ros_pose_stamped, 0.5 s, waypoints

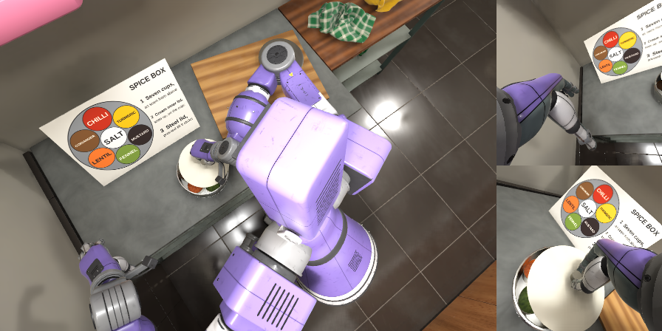R 409 -35 116, 0 1 -100, 99 12 0, 6, tips 15 32 125, 15 62 126, 6 45 63, -10 43 57. L 391 317 325, 0 0 -100, -100 0 0, 96, tips 15 12 123, 21 -106 124, 4 -106 125, -13 -107 122. Base. Camera 180 131 1060, 9 -24 -97, -84 -54 5
right_pose: {position: {x: 0.4085, y: -0.0347, z: 0.1156}, orientation: {x: -0.663, y: -0.749, z: -0.002, w: 0.003}}
right_gripper: {position: 0.0064}
right_thumb: {thumb_x: 0.0153, thumb_y: 0.0320, thumb_z: 0.1247}
right_index: {index_x: 0.0153, index_y: 0.0617, index_z: 0.1255}
right_middle: {middle_x: 0.0065, middle_y: 0.0451, middle_z: 0.0634}
right_ring: {ring_x: -0.0102, ring_y: 0.0430, ring_z: 0.0567}
left_pose: {position: {x: 0.3911, y: 0.3172, z: 0.3250}, orientation: {x: -0.707, y: 0.707, z: 0.000, w: 0.000}}
left_gripper: {position: 0.0960}
left_thumb: {thumb_x: 0.0150, thumb_y: 0.0120, thumb_z: 0.1231}
left_index: {index_x: 0.0211, index_y: -0.1057, index_z: 0.1242}
left_middle: {middle_x: 0.0040, middle_y: -0.1062, middle_z: 0.1253}
left_ring: {ring_x: -0.0126, ring_y: -0.1069, ring_z: 0.1215}
base: {forward: 0.0000, left: 0.0000, turn_left: 0.000}

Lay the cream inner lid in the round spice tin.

right_pose: {position: {x: 0.4061, y: -0.0163, z: 0.1007}, orientation: {x: -0.663, y: -0.748, z: -0.003, w: 0.004}}
right_gripper: {position: 0.0000}
right_thumb: {thumb_x: 0.0161, thumb_y: 0.0410, thumb_z: 0.1221}
right_index: {index_x: 0.0168, index_y: 0.0520, index_z: 0.1227}
right_middle: {middle_x: 0.0065, middle_y: 0.0451, middle_z: 0.0633}
right_ring: {ring_x: -0.0102, ring_y: 0.0431, ring_z: 0.0570}
left_pose: {position: {x: 0.3911, y: 0.3170, z: 0.3251}, orientation: {x: -0.707, y: 0.707, z: 0.000, w: 0.000}}
